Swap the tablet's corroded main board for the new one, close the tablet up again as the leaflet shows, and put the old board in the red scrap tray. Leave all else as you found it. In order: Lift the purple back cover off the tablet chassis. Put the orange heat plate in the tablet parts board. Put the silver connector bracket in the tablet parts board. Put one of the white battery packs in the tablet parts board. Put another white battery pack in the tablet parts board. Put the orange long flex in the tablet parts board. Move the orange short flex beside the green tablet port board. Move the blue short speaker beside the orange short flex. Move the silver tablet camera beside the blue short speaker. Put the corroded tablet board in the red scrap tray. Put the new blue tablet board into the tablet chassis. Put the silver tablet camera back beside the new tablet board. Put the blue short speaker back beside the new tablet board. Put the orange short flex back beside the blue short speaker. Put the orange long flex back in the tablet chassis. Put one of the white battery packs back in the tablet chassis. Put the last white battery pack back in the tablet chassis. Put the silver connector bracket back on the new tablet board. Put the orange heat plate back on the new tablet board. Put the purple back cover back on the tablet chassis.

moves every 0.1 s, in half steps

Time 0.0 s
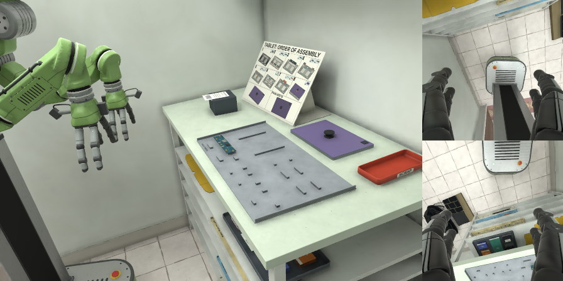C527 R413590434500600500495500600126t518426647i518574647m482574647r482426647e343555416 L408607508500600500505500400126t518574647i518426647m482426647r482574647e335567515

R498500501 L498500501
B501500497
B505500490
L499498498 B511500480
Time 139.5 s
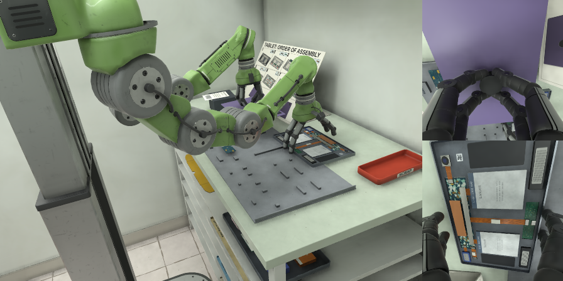C527 R570629486512599504406513469126t518417641i518584641m482584641r482417641e507583432 L527608533505600496598496519004t521506644i518486643m482493646r482503646e461574500

R509498501m500498501
R509498501
R511498500i500498501m500497502
R511498500m500496502
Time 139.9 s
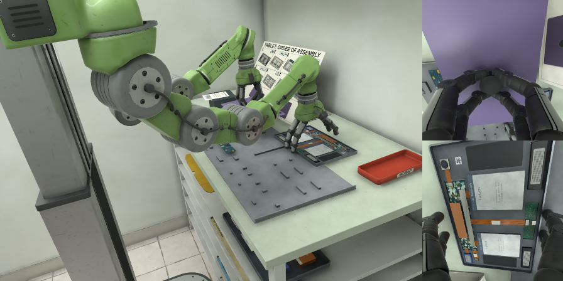C527 R572629486512599504406513469126t518417641i518584641m482585640r482417641e508582433 L527608533505600496598496519004t521506644i518486643m482493646r482503646e461574500

R509498501
R509498501m500495502
R509498501
R510498503m500495502
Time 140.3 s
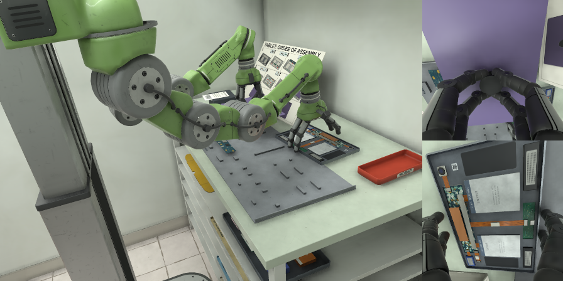C527 R574629487512599504406513469126t518417641i518583642m482584641r482417641e510580434 L527608533505600496598496519004t521506644i518486643m482493646r482503646e461574500

R510498503
R511496500m500495503
R508498499
R509496501
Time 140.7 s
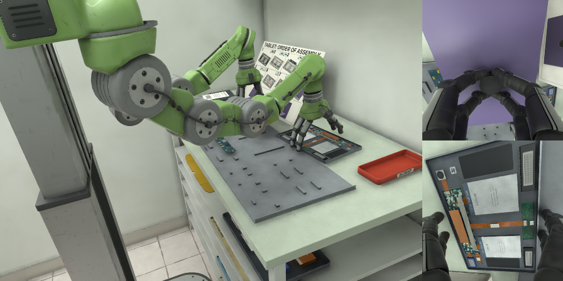C527 R576628488512599504406513469126t518417641i518583642m482584641r482417641e511578435 L527608533505600496598496519004t521506644i518486643m482493646r482503646e461574500

R509498501m500495502
R510498503
R510498503
R509498501
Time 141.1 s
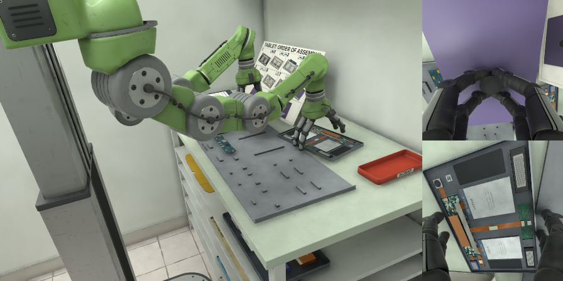C527 R579628489512599504406513469126t518417641i518583642m482582642r482417641e513575436 L527608533505600496598496519004t521506644i518486643m482493646r482503646e461574500

R509498501
Rm500497501
R502498499m500498501
hold
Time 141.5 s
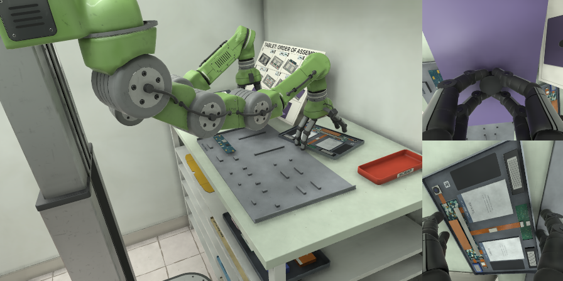C527 R580629489512599504406513469126t518417641i518583642m482582642r482417641e514573436 L527608533505600496598496519004t521506644i518486643m482493646r482503646e461574500

R499498498
R499498498m500498501
hold
hold
R494494496t500498499i500502498m500500501r500498498e500514500
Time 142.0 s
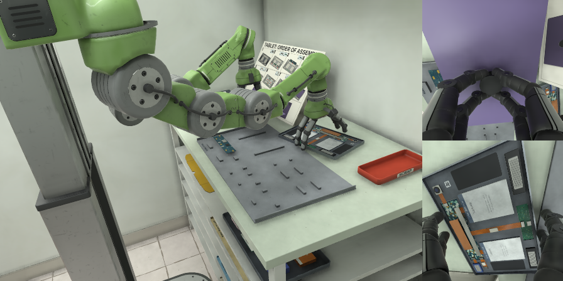C527 R580629489512599504406513469126t518417641i518583642m482583641r482417641e514573436 L527608533505600496598496519004t521506644i518486643m482493646r482503646e461574500

R492488495t500493495i500508494m500507495r500493494
R492484495t500487491i500514491m500515490r500487491
R494476494t500487490i500514491m500516489r500486491
R495476491i500510494m500511493
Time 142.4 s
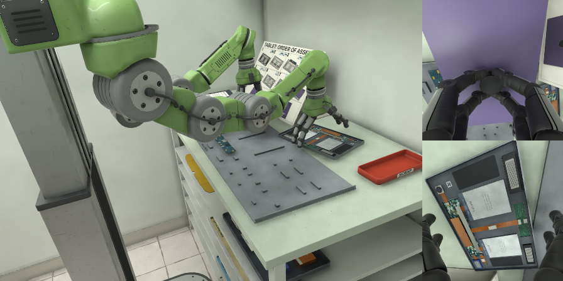C527 R579626489513599504406513469126t518405633i518594634m482594634r482406634e514575436 L527608533505600496598496519004t521506644i518486643m482493646r482503646e461575500

R495474491r500495497
R495480493
R496486495500500500500
R499492496
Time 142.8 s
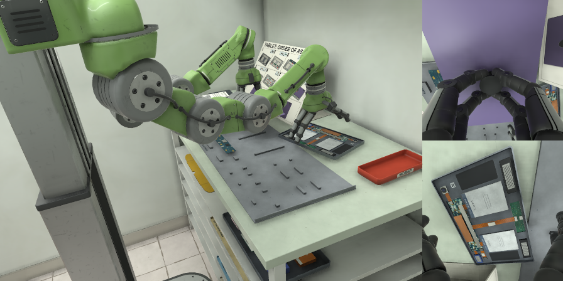C527 R579622488513599504406513469126t518402629i518599631m482599631r482402632e514575436 L527608533505600496598496519004t521506644i518486643m482493646r482503646e461575500

hold
hold
hold
R498498494 L499498496
R500498489 L502498493 B500501502
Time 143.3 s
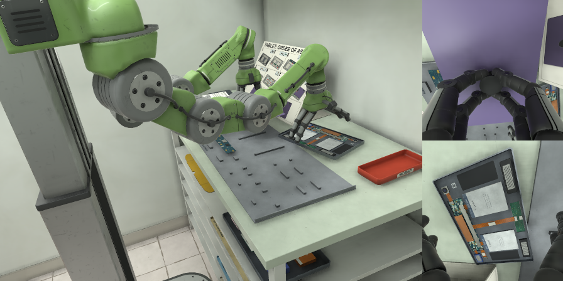C527 R579621488513599504406513469126t518402629i518599631m482599631r482402632e514575436 L527608532505600496598496519004t521506644i518486643m482493646r482503646e461575500

R503498484500502500500 L506498487500502500500 B500502504
R504498477500504500500 L508498482 B500503506
R507498472 L512498479500504500500 B500504508
R509498465500504500500 L516498473500504500500 B500505510
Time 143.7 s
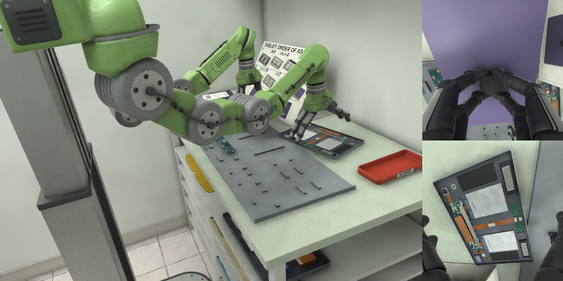C527 R579621487513599504406513469126t518402629i518599631m482599631r482402632e514576436 L527608532505600496598496519004t521506644i518486643m482493646r482503646e461575501

R511496460500504500500 L518498468500506500500 B501506512
R513500453500506500500 L521498465500506500500 B501507514
R515498448500506500500 L526496459499506498500 B501508516
R516500443500508500500 L527498456499506498500 B501510518
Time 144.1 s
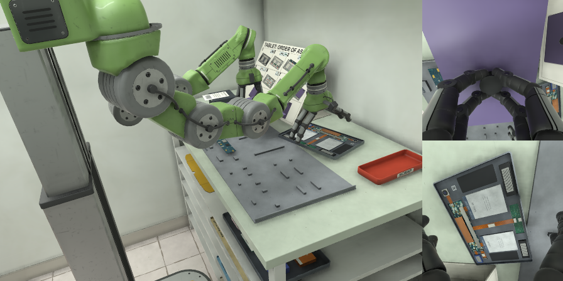C527 R579621486513599505406514469126t518402629i518599631m482599631r482402632e513579437 L527608531505600496598496519004t521506644i518486643m482493646r482503646e460575503

R517498441500508500500 L529500456500508500500 B501510519
R518500438500508500500 L532498452500508500500 B501511521
R521498433498508501500 L534498447499508498500 B501511522
R523500428498510501500 L535498443499508498500 B501512522
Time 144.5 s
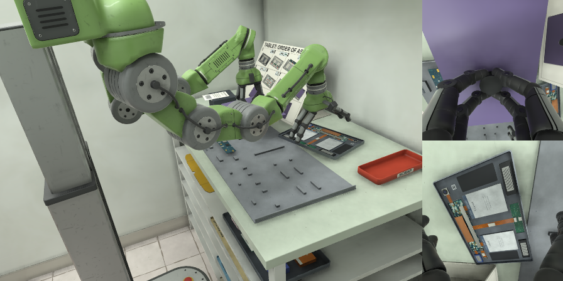C527 R579621487513599504406513469126t518402629i518599631m482599631r482402632e513583440 L527608532505600496598496519004t521506644i518486643m482493646r482503646e459575506

R522498424500510500500 L537498442500510500500 B501512523
R521498422500510500500 L538496441500510500500 B501512524
R523498422498510501500 L540498439499510498500 B501512525
R524500419498510501500 L539500437499510498500 B501513525
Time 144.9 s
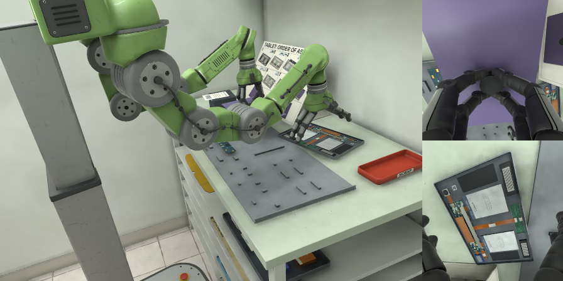C527 R579621487513599504406513469126t518402629i518599631m482599631r482402632e512586443 L528608532505600496598496519004t521506644i518486643m482493646r482503646e458575510

R523500417500510500500 L539498437499510498500 B500513526
R522498420499510498500 L539496437499510498500 B500513525
R522496420497510499500 L537496438499510498500 B500513525
R522496420498510501500 L536496436500510500500 B500513524
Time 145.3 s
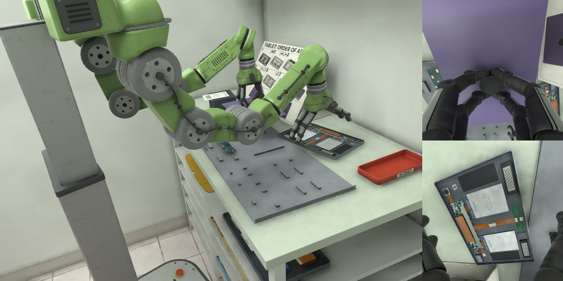C527 R579621487513599504406514469126t518402629i518599631m482599631r482402632e510588446 L527608532505600496598496519004t521506644i518486643m482493646r482503646e456575513

R523498422500510500500 L538498440500510500500 B500512524
R523500422500510500500 L538498440499510498500 B500512524
R522500426498510501500 L537498442499510498500 B500512523
R519498429498508501500 L533498445499510498500 B500511522
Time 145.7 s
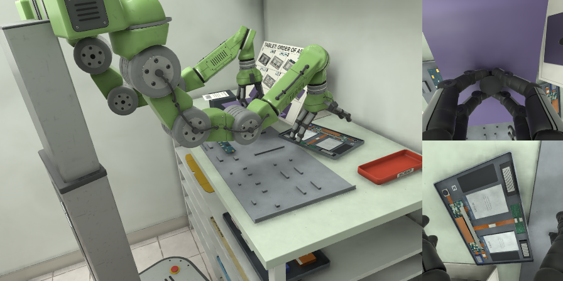C527 R579621487513599504406514469126t518402629i518599631m482599631r482402632e509590450 L528608532504600496598496519004t521506644i518486643m482493646r482503646e455574516

R517496434500508500500 L530498449499508498500 B500510521
R517498436500508500500 L529498451499508498500 B501510520
R517498441500508500500 L528498454500506500500 B501510519
R514500446498508501500 L526498459500506500500 B501509517
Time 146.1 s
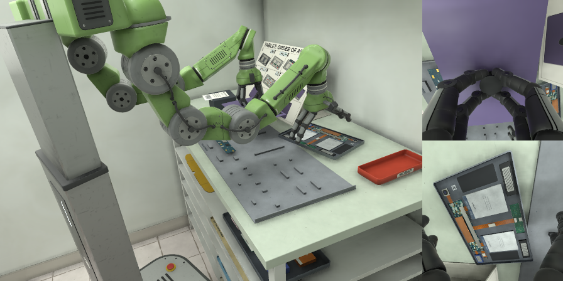C527 R579621487513599505406514469126t518402629i518599631m482599631r482402632e508590453 L527608532504600496598497519004t521506644i518486643m482493646r482503646e454573518

R513498453497506499500 L521498465499506498500 B500508515
R510496458499506498500 L518496468501506497500 B500507513
R508496463 L515496471501504497500 B500506512
R506498470500504500500 L512498474500504500500 B500505510
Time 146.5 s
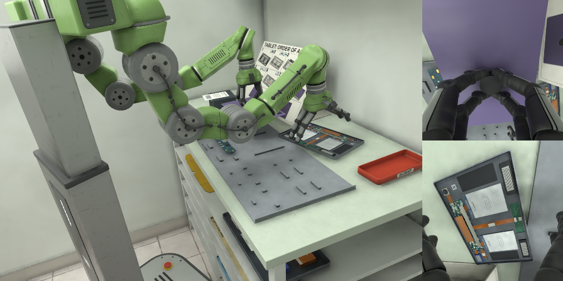C527 R579621487513599505406514469126t518402629i518599631m482599631r482402632e507591455 L527608532505600497598496519004t521506644i518486643m482493646r482503646e453572519

R506500476 L510498481 B500504508
R505498483 L506498487500502500500 B500502505
R502498489500502500500 L502498493499502498500 B501501503
L499498496
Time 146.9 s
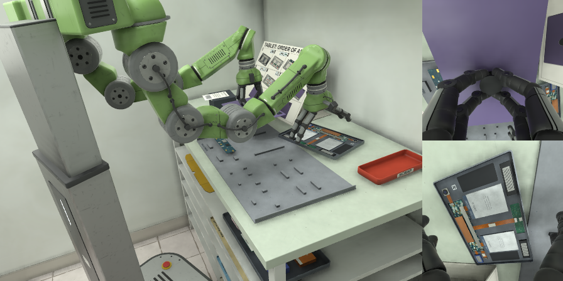C527 R579622487513599505406514469126t518402629i518599631m482599631r482402632e507591456 L527608532505600496598496519004t521506644i518486643m482493646r482503646e453572520

hold
hold
hold
Rt500503502i500498501m500498501r500502501
R499498498500498500500t500504503m500498502r500503503
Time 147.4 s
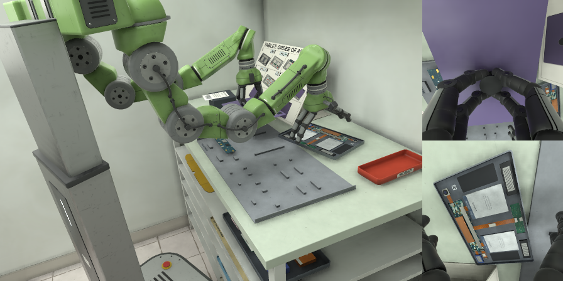C527 R579621487513599505406514469126t518403630i518598632m482598631r482403632e507591456 L527608532505600496598496519004t521506644i518486643m482493646r482503646e453572520

R502498499499496503500t500509505i500491506m500491506r500511507
R506500498499494503500t500501501i500499501m500498501r500502501
R508500497499492503500t500504503i500492505m500492505r500508505
R508500497499492503500t500496498i500502498m500503498r500495496
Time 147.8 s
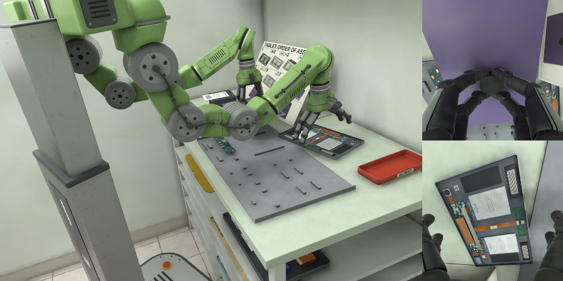C527 R581622486511599504407511465126t518408634i518592635m482592635r482410637e508589456 L527608532505600496598496519004t521506644i518486643m482493646r482503646e453572520

R508498499499490503500i500502498
R510500498498488505500m500504497
R512500498498488505500
R511500496497490503500
